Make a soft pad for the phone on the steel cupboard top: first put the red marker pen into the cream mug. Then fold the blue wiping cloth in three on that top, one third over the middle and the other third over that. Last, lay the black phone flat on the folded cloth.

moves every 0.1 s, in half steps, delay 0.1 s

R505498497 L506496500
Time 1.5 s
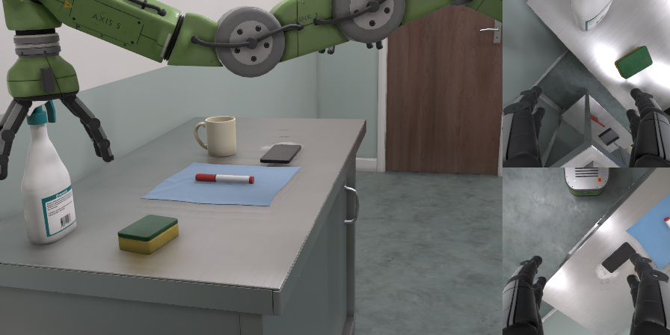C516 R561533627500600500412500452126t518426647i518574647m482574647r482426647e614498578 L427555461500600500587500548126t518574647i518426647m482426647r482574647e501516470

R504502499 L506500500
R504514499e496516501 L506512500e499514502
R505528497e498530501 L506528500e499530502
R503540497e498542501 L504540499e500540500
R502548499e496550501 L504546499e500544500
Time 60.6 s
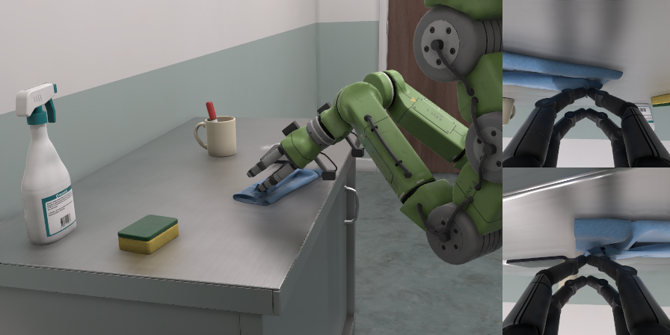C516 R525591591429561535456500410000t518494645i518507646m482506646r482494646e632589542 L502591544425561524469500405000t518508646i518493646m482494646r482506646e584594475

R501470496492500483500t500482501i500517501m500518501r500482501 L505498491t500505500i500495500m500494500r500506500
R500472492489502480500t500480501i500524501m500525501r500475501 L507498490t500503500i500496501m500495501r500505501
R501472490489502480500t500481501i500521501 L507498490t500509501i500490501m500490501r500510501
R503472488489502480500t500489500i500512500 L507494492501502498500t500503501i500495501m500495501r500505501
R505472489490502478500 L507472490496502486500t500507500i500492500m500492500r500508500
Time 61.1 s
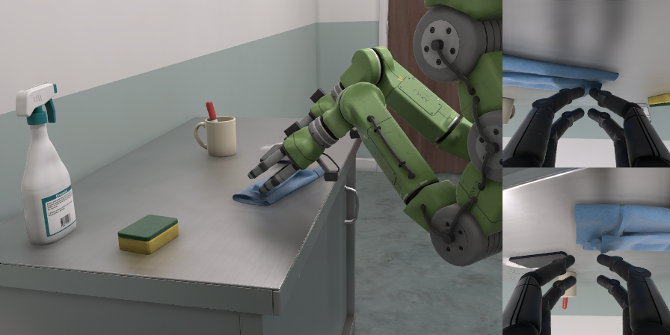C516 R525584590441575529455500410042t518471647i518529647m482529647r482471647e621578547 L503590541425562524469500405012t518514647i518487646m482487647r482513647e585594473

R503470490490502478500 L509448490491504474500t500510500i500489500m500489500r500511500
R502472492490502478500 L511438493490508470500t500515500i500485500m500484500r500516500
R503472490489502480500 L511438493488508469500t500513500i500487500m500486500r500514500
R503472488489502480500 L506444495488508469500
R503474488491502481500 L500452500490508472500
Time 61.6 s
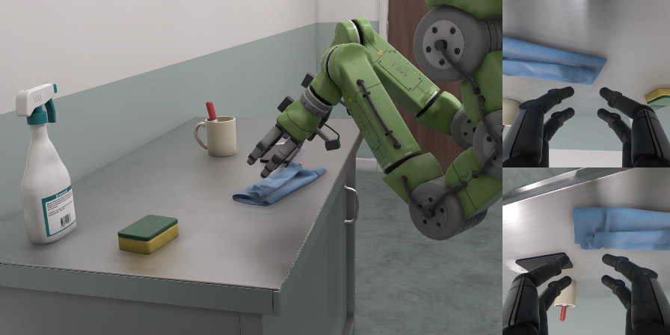C516 R526578587456587523454500411048t518468647i518532647m482532647r482468647e612567549 L505579539441577523464500407041t518529647i518472647m482472647r482528647e578585483

R502482492493500488500 L500470500492506483500
R503494497497500495500
hold
hold
L494514507498504493500t500497500i500503500m500503500r500497500
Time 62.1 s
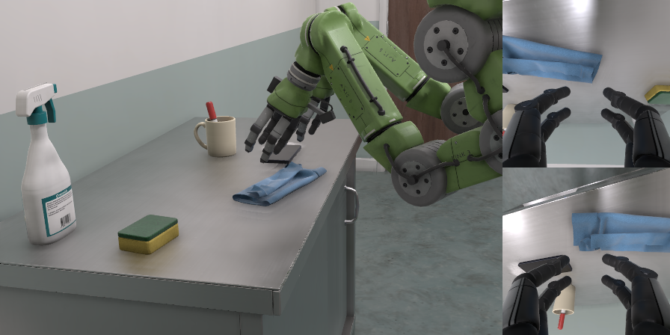C516 R526575586465592519453500412048t518468647i518532647m482532647r482468647e608560550 L505573539453586520460500408048t518532647i518468647m482468647r482532647e573574488

R502498501 L485530514495508488500t500491500i500508500m500508500r500492500
L480536517494510486500t500497500i500502500m500502500r500498500
L482538518492510485500t500492498i500511498m500511498r500489498
L485538514492510485500t500497500i500502500m500502500r500498500
L486538512494512486500t500495500i500504500m500505500r500496500
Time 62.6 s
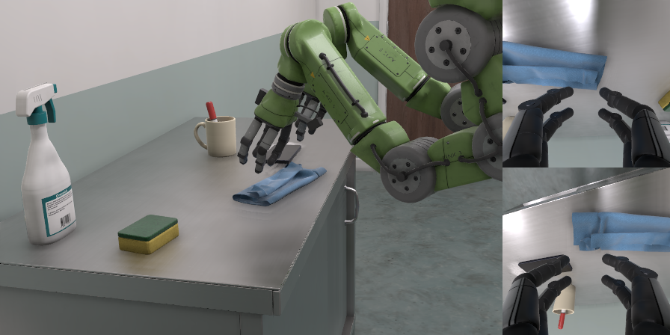C516 R526575586465592519453500412048t518468647i518532647m482532647r482468647e608560550 L501581543464591518454500411036t518526646i518474646m482473646r482527646e568573492

L486540512494510486500t500500501m500501500
L488542511493508488500t500490496i500516495m500516495r500484495
L494536507496506493500t500498500i500501500m500501500r500499500
L499524502499502498500t500496499i500504499m500504499r500496499
L502510499t500504502i500494503m500495503r500505503
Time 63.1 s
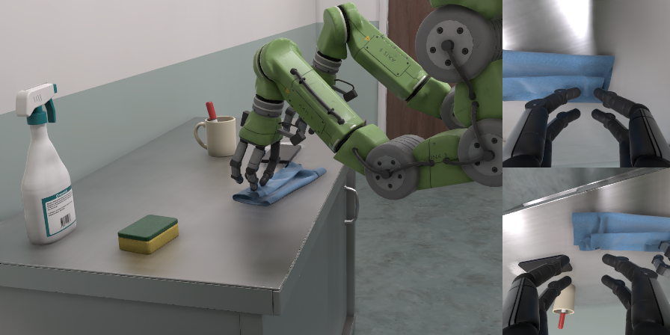C516 R526575586464591519453500412048t518468647i518532647m482532647r482468647e608560550 L497593546477596515447500415015t518517645i518485644m482485644r482515644e562573495

hold
hold
Lr500501500
Lt500498500i500503500m500503500r500497500
L502500499t500497499i500506498m500506498r500494498
L501500496t500492497i500513495m500513495r500486495
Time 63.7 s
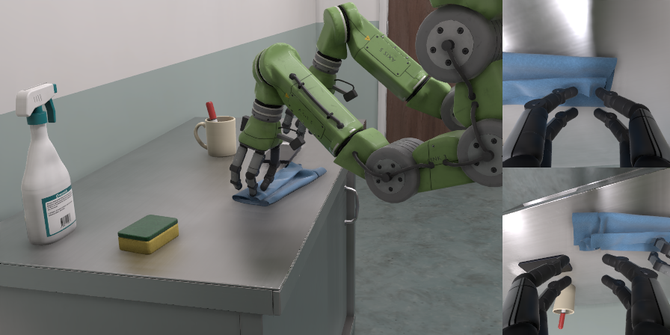C516 R526575586464591519453500412048t518468647i518532647m482532647r482468647e608560550 L497594546477596515447500415024t518520646i518480647m482480647r482520647e562574495

Lt500487495i500519492m500519492r500480492
Li500516493m500516493
Lt500492497i500511496m500511496r500490496
Lr500491497
Lt500493498i500509497
Lm500510496r500490496
Lt500492498i500510497
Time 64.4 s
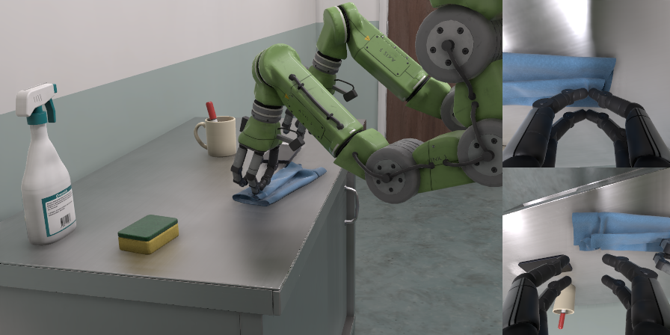C516 R526575586464591519453500412048t518468647i518532647m482532647r482468647e608560550 L497594546477596515447500415000t518510644i518494643m482494643r482505643e562575495

Lt500492497i500511496m500511496r500489496
L502498499t500491496i500511495m500512495r500489495
Lt500490496i500512495r500488495
Lm500513494
L502494499
L502488499501500502500t500490496i500513494r500487494
L507480498504500507500m500513494
L510476495507500512500t500489495
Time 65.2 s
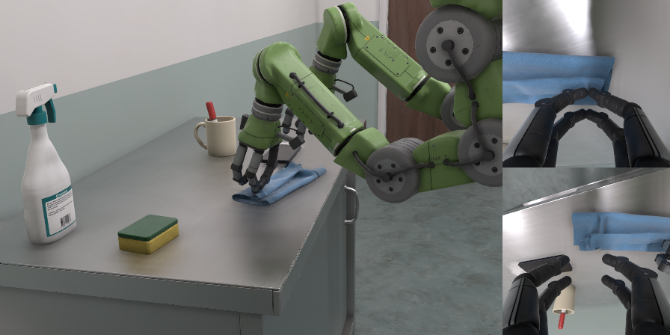C516 R526575586464592519453500412048t518468647i518532647m482532647r482468647e608560550 L497593546476596516447500415000t518510645i518495644m482495644r482506644e562574495

L508482494m500514494
Lr500486494
hold
Lt500489495
Li500514493
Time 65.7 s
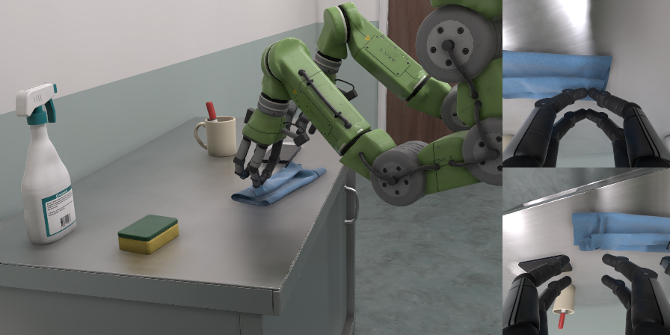C516 R526575586464591519453500412048t518468647i518532647m482532647r482468647e608560550 L498590545471594518447500415000t518510645i518495644m482495644r482505644e564575493

L504498499r500486493
L507492498504500507500e514506489
L514480494513500520500
L520476487518500530500
L527480481519500533500
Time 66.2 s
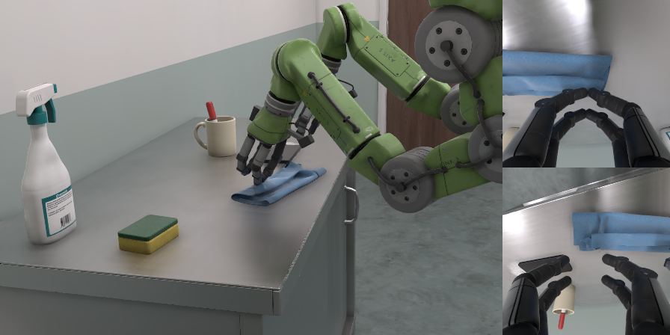C516 R526575586465592519453500412048t518468647i518532647m482532647r482468647e608560550 L499587545462589524447500415000t518509645i518495644m482495644r482505644e568577491

L530492477520500531500
L530504477520502531500
L527514479518500530500
L525522480519500528500
L521520485515500521500
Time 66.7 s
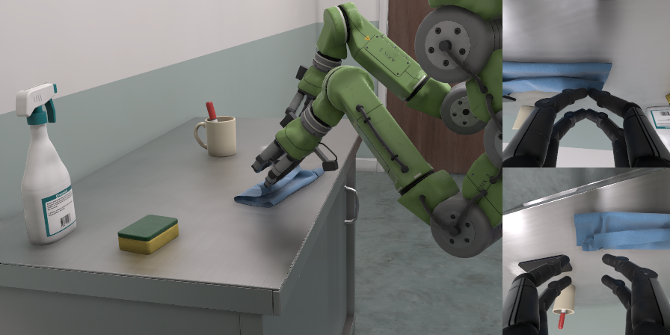C516 R526575586464592519453500412048t518468647i518532647m482532647r482468647e608560550 L506588539437567540447500415000t518509645i518495644m482495644r482505644e590593471

L512508493507500511500
Lt500489495
L500500500
hold
hold
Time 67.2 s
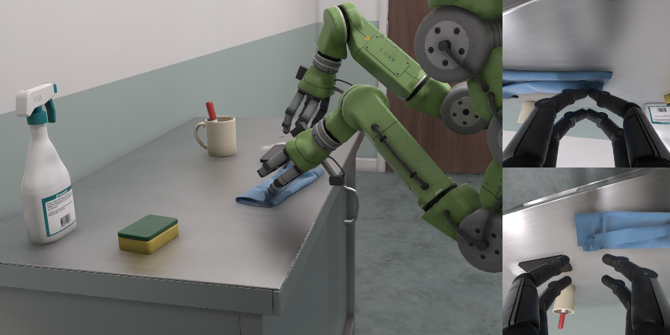C516 R526575586464592519453500412048t518468647i518532647m482532647r482468647e608560550 L507589538434563542447500415000t518509645i518495644m482495644r482505644e593594467

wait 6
Lt500488495i500515493m500515492r500485492
Lt500482491i500523487m500524486r500476486
Lt500479488i500527483m500528482r500472482
Lt500478488i500528482m500528482
Lm500528482r500472482
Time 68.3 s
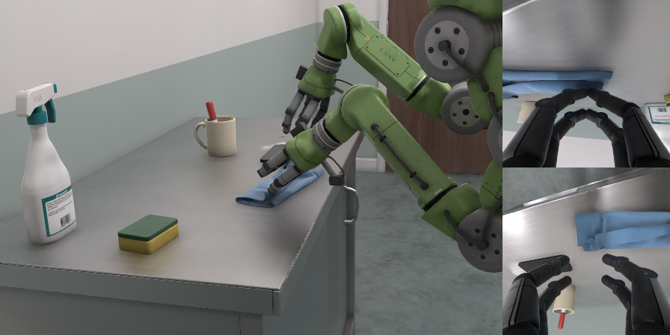C516 R526575586464591519453500412048t518468647i518532647m482532647r482468647e608560550 L507589538434563542447500415000t518508645i518495644m482495644r482505644e593594467

hold
Li500528482
hold
L502498499499500498500t500480488i500527483m500527483r500473483
L504500495493500489500t500487493i500518490m500518490r500482490
L506500493487500481500t500499499i500501499m500501499r500499499
L506500495487500480500t500509501i500488502m500488502r500512502
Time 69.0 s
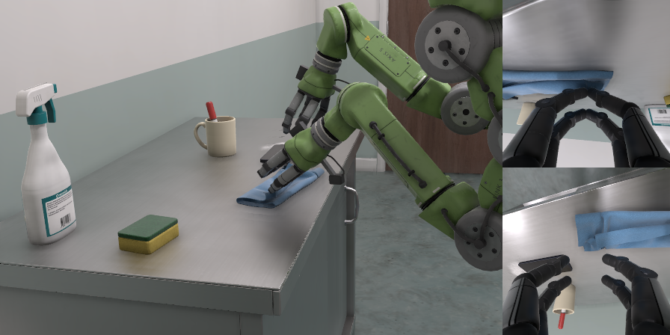C516 R526575586464591519453500412048t518468647i518532647m482532647r482468647e608560550 L507590538436566540447500415000t518508645i518495644m482495644r482505644e592593468

L506500495490500485500t500506501i500490502m500491502r500509502
L506500493493500489500t500511501i500485502m500487502r500513502
L506492493493500489500t500504501i500494501m500495501r500506501
L506474495493500489500t500507500i500492500m500492500r500509500
L500458500493498489500t500510500i500490500m500489500r500511500
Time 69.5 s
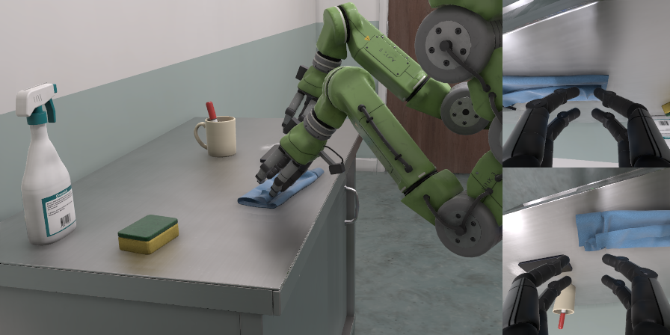C516 R526575586464591519453500412048t518468647i518532647m482532647r482468647e608560550 L509590536447578534447500415021t518519646i518481646m482482646r482518646e586590474

L490452505493496488500t500514500i500486500m500484500r500515500
L482454511493496488500t500511500m500488500
L474466517493494489500
L474478517495492490500i500497500
L487488509
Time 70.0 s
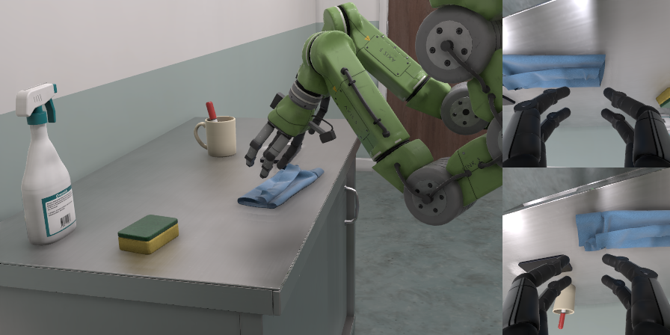C516 R526575586464591519453500412048t518468647i518532647m482532647r482468647e608560550 L504579539455586526450500413050t518534647i518467646m482467646r482533646e573578486

hold
L502498499499500502500
hold
hold
Rt500496500i500504500m500504500r500496500 L498514501498498493500t500496500i500504500m500504500r500496500
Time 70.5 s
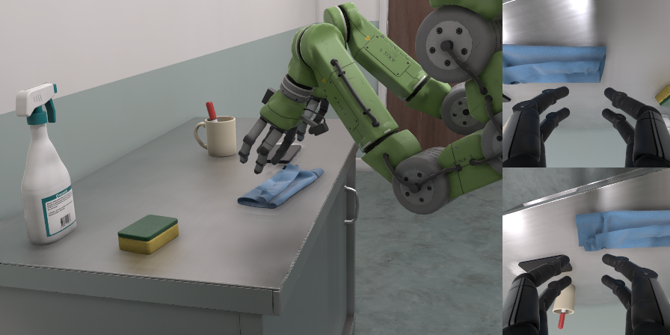C516 R526575586464591519453500412048t518468647i518532647m482532647r482468647e608560550 L503578539456586524452500413051t518534647i518466646m482466646r482534646e572577487

Rt500491500i500510500m500510500r500491500 L493528502493498488500t500491500i500509500m500509500r500491500
Rt500486500i500515500m500514500r500486500 L491534503491498487500t500488500i500512500m500512500r500488500
Rt500483500i500517500m500517500r500483500 L493532504493496488500t500499500i500502500m500502500r500498500
Rt500482500i500518500m500518500r500481500 L498534501493498488500t500494498i500509498m500509498r500491498
Rt500485500i500517500m500518500r500482500 L500534500495500488500t500496500i500503500m500504500r500496500
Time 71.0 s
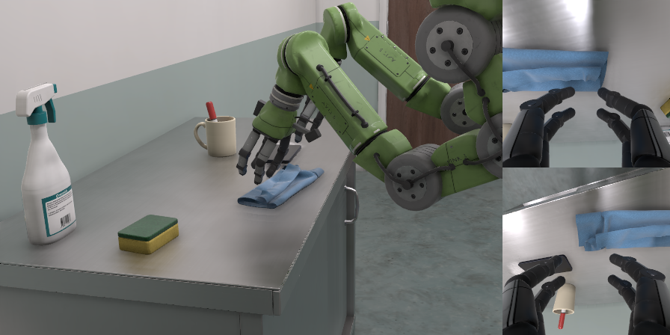C516 R526575586464591519453500412076t518454647i518546647m482545647r482455647e608560550 L501586540464592519454500411033t518524647i518476646m482475646r482525647e569576489

Rt500489500 L502530499496500493500t500495499i500505499m500505499r500494499
L502522499t500492498i500511497m500511497r500489497
Rm500502499 L502514499t500501500i500500501m500500501r500500501
L502508499t500497499i500504499m500505499r500495499
Lt500494499i500507498m500508498r500492498
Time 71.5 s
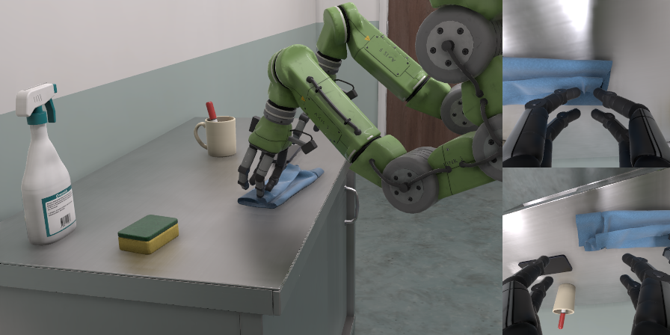C516 R526575586464591519453500412109t518437647i518562647m482563647r482438647e608560550 L500593540470594515454500411017t518517645i518484644m482485644r482515645e569577490

Lt500495499i500507498m500507498r500493498
Lt500498500i500503500m500502500r500498500
Lt500497499i500504499m500504499r500496499
Lt500498500i500502500m500502500r500498500
R501500498501500498500 Lt500494499i500507498m500507498r500493498
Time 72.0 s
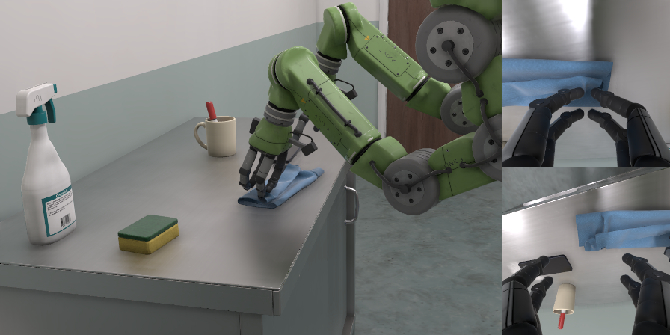C516 R526575586464591519453500412109t518437647i518562647m482563646r482438647e608560550 L500594540470594516454500411006t518512644i518490643m482491644r482509644e569578490

R495504494501500496500 Lt500491497i500511495m500511495r500489495
R492506491501500496500 L502500501t500491497i500511495m500511495r500489495
R492508493502500494500 Li500511496m500511496r500489496
R492508493502500494500 Lt500493498m500511496r500489496
R490508491504500495500 Lt500492497
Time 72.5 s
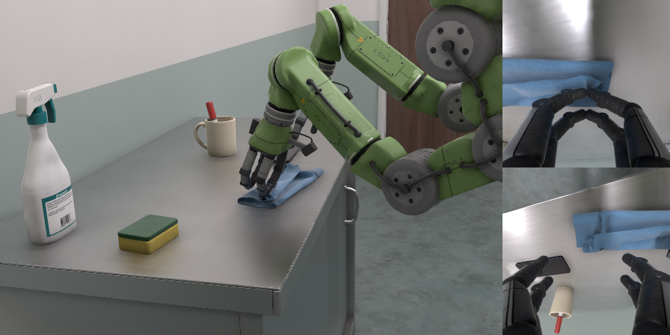C516 R524576585468593520453503412109t518437647i518562647m482563646r482438647e606558549 L500594540470594516454500411000t518508644i518494643m482494643r482506643e569578490

R490508491504498495500 Lt500491497i500512495m500512495r500488495
R490506493502498494500 Lr500487494
R490506493502500494500 Lt500491496i500513494m500513494
R488508492504500495500 L502498499t500490496i500514494
R488508492506500495500 L502496499m500514494r500487494
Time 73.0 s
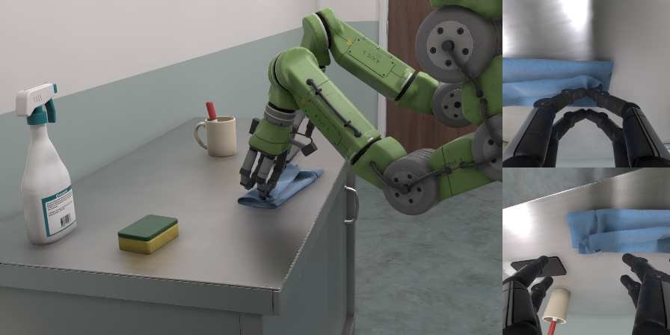C516 R520579583474594522454508412109t518437647i518562647m482563646r482438647e603555548 L500594540470594515454500411000t518508645i518493644m482494644r482505644e569578490

R488508492506502495500 L502490499
R486508492506502495500 L505484497508500502500t500489495i500515493r500486494
R484510491504500493500 L506478493521498506500m500514493r500485493
R485510494504500493500 L507476490529498509500m500515493
R485508494506500495500 L508476488531498509500t500489495
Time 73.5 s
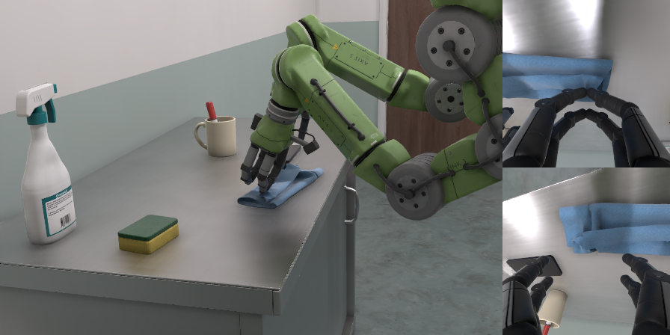C516 R515582581480594526454515412109t518437647i518562647m482563646r482438647e598552546 L501591540467591525454507411000t518507645i518494645m482495644r482505644e570580488

R486508492506500495500 L510478486531496509500
R486508492506500495500 L510482486530496511500
R489506495504500495500 L507488490522498509500i500516492r500484492
L506494495512498503500
hold
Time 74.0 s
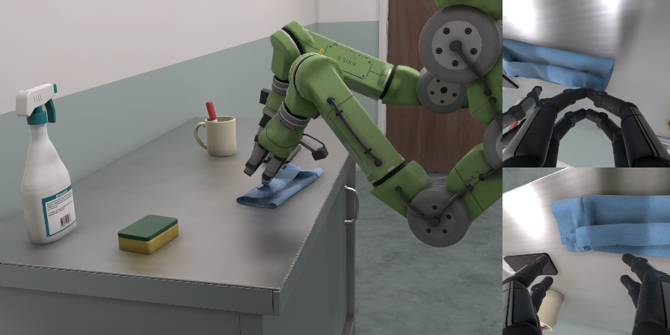C516 R511585580485594530455521413109t518437647i518562647m482563646r482438647e593547544 L502586537459579545455525414000t518505645i518496644m482495645r482506644e577589482

L502498501
Lt500502502i500497503m500498502r500502502
Lt500499501i500500502m500501502r500499502
Rt500504500i500499500m500497500r500502500 L502498501t500506501i500493502m500494502r500506502
R504498499502504499500t500507500i500493500m500495500r500507500 L498500506496504507500t500510500i500489500m500489500r500511500
R506498502504510495500t500506500i500491500m500495500r500509500 L496500513490508514500t500515500i500484500m500484500r500516500
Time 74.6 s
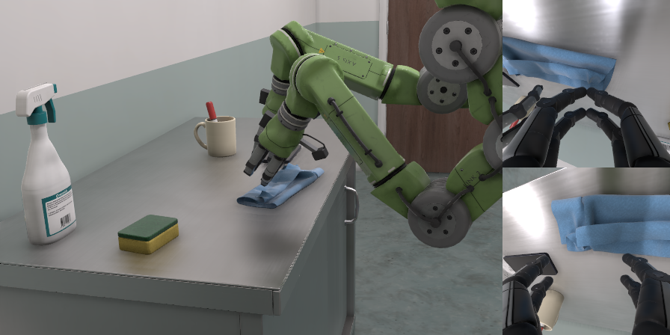C516 R511585580485594530455521413108t518438647i518562647m482562646r482438647e593547544 L502586537459579545456526414000t518508647i518493647m482493647r482508647e577589482

R506498502504512493500t500503500i500497500m500495501r500504500 L495500517487508515500t500514500i500485500m500484500r500515500
R506496502504510493500i500497500m500494501r500504500 L492500519487508517500
R508498502504510493500t500501500i500498500m500495500 L492500519489508517500m500495500
R508498502504510493500t500502500 L495500517489508516500
R508498502504510493500t500499500i500500499m500501500 L494504513492506512500i500499500
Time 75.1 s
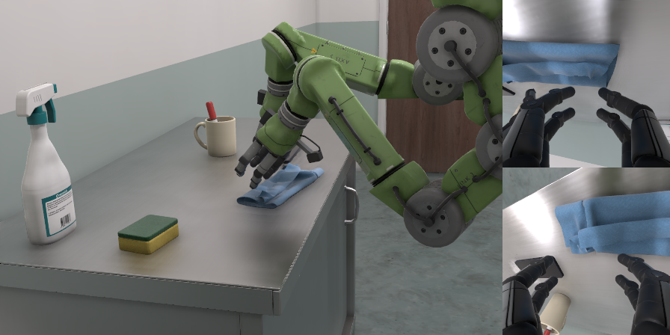C516 R512585580494594535448527419095t518444647i518555647m482554647r482446647e590542543 L499586542451578540447510416034t518525647i518475647m482474647r482525647e576589483

R508498502504510493500t500505500i500492500m500493500r500509500 L494510513497506510500
R506498502504510493500t500502500i500499500m500500499r500500499 L494512513498506508500
R506498502504510493500t500504500i500495500m500495500r500504500 L495514511498504508500
R506502500t500499500i500503500m500503500r500496500 L498516506
R505508497r500497500 L502518501
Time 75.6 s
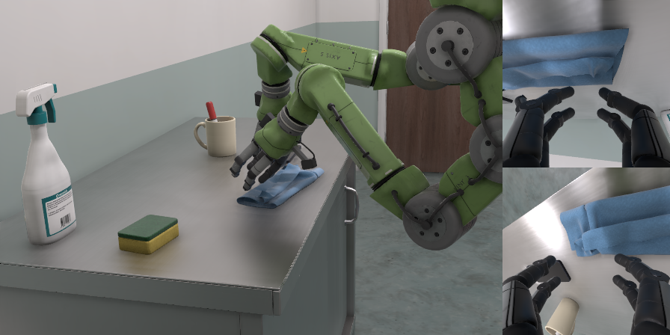C516 R514585581504592538443534425087t518447647i518550647m482550646r482450646e587534543 L497589546446575539442500419035t518526647i518474647m482474647r482526647e576591483

R505510497t500499500m500503500 L502516499
R505508497 L502514499
R505510497 L502512499
R505512497 L502512499
R507512498
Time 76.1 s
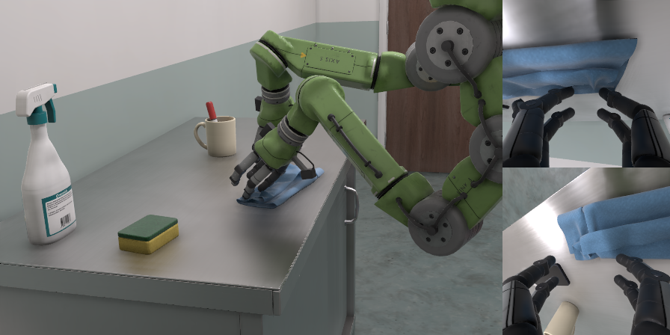C516 R514588581505592538443534425090t518447647i518553647m482552647r482447647e587536542 L497594546446575539442500419035t518526647i518474647m482474647r482526647e578593482

R509512498
R523508501
R542504500 L502502501
R556498502 Lt500501500
R563494504
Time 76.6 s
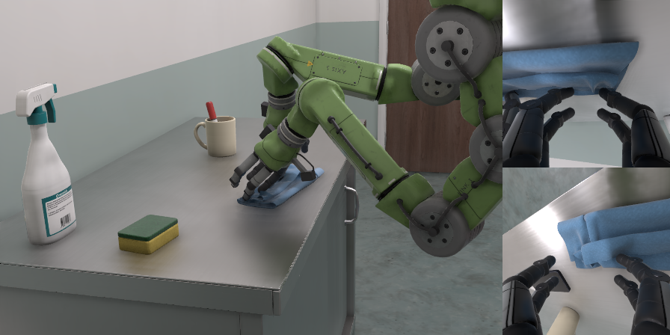C516 R518591581504592538443534425090t518447647i518553647m482553647r482447647e591545542 L496594546446574539442500419035t518526647i518474646m482474647r482526647e578593481

R566494511501502498500
R565496519
R559500528
R552504536 Li500499501
R545504545
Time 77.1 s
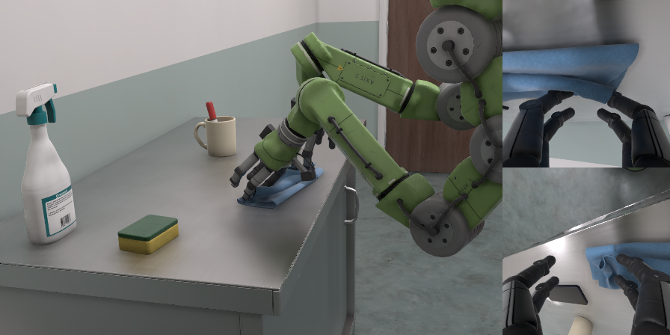C516 R535590585504592539442534425090t518447647i518553647m482553647r482447647e603556543 L497594546446574539442500419035t518526646i518475646m482474647r482526647e578593482

R538502547
R534498548
R528492548500500500500
R517476542499492510500
R505462531496484520500e522504517 Lt501500500i500498500
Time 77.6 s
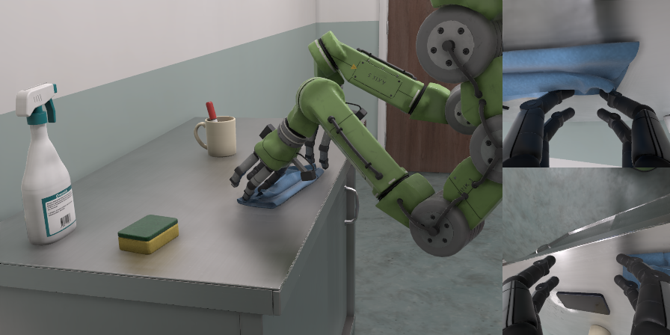C516 R544590598504592538442534425090t518447647i518553647m482553647r482447647e609559548 L497594546446574539442500419035t518526646i518475647m482474647r482526647e578593482

R490456512495484524500e517500511
R481460494493484523500e510500507
R475464484493484523500
R477466485493486523500
R488478492 Lt500500501i500498501
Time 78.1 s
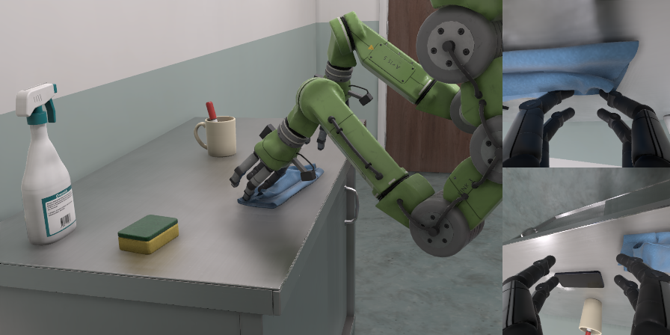C516 R540580600480592532449519416090t518447647i518553647m482553647r482447647e614560552 L496594546446574539442500419036t519526646i518474646m482474647r482526647e578593482

R499492498498498506500
hold
hold
R491510495492500491500 L499492502
R482522490484500483500 L499480504t500503500i500497501m500498500r500502500
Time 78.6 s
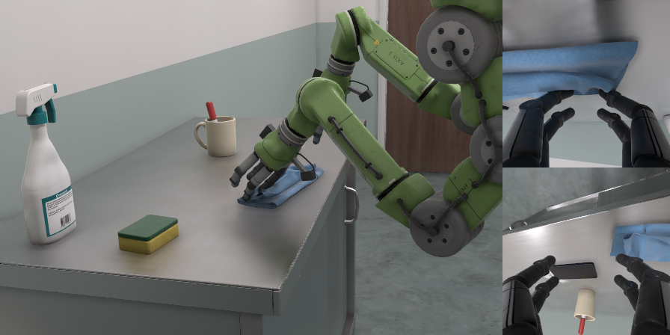C516 R538577599473592530451514414090t518447647i518553647m482553647r482447647e614561552 L497594546446574539442500419036t519525647i518474647m482474647r482526647e578593482

R480526490481500480500 L498468506t500508500i500492500m500492500r500508500
R483524489482500482500 L503466505498502499500t500513499i500488499m500487500r500513500
R483522487482500482500 L508466509490502497500t500516499i500485499m500483500r500517500
R485524487482498482500 L509472513483502495500t500517500i500483500m500482500r500518500
R486528490482498484500 L509480517479504494500t500514500i500485500m500484500r500516500
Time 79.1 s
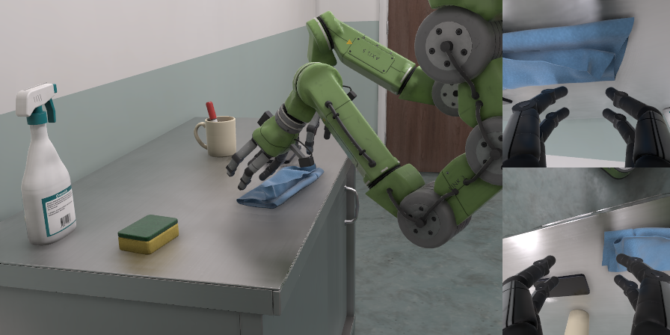C516 R533584596490598514453508412090t518447647i518553647m482553647r482447647e605550556 L496588548447576537441498419060t519539647i518462647m482463647r482537647e574590486

R488532492482500484500 L513488520478504491500
R490532493488500490500 L513490520478504491500
R494532492 L513492519478504491500
R500526494 L513490519479504492500
R503516497 L515490519479504492500
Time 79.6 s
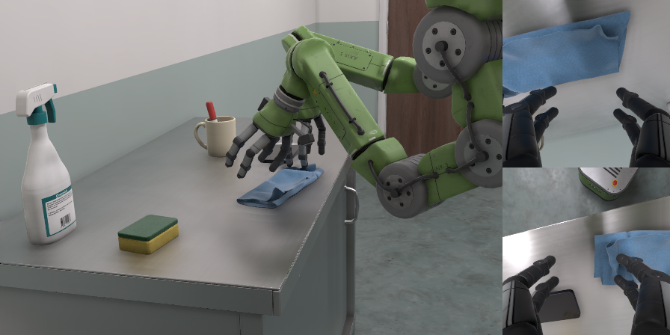C516 R529593593502600502454503411090t518447647i518553647m482553647r482447647e598543559 L499585552454586522438486423089t519552647i518448647m482447647r482553647e567580495

R504512499 L513494519479504492500
R502512499 L511498518479504492500
R502508501 L511504518
L512510516496502499500
L511514512
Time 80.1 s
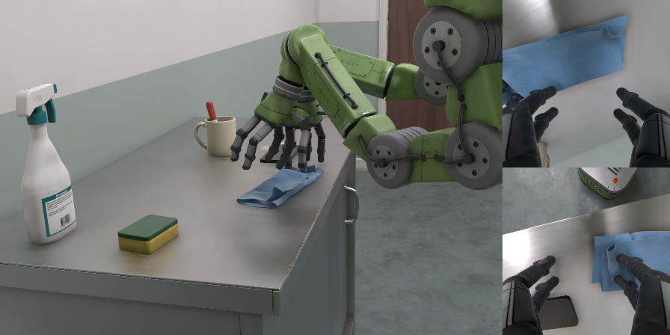C516 R529597593501600502454502411091t518447647i518553647m482553647r482447647e598546559 L502585558461592507434478428089t519552647i518447647m482447647r482553647e565571502

L512516510
L516518503
L521520494
L524516484
L524510474
